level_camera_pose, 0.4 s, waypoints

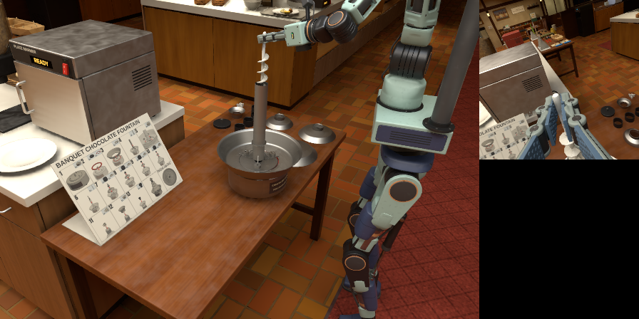R 85 349 1248, -67 31 68, 71 0 70, 8. Base. Camera 923, 1 54 84, 100 -1 0
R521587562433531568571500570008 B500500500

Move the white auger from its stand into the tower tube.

R521590562433531568571500570000
